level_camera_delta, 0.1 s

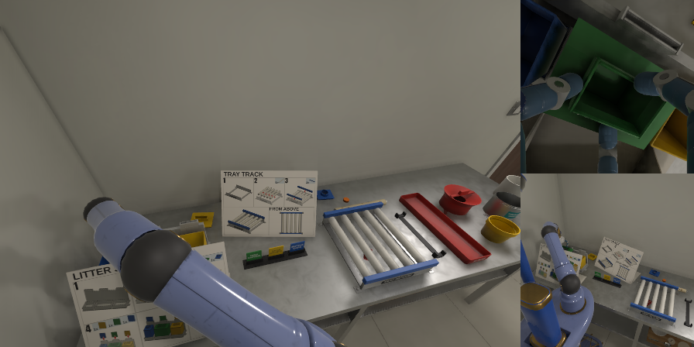R -413 640 441, -9 95 31, 97 2 23, 51, tips 0 -32 145, 29 17 146, -30 18 146. Base. Camera 827, 0 61 79, 100 0 0

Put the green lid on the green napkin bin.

R499504500500500501485t500502499i483497494m518496495 B500500500
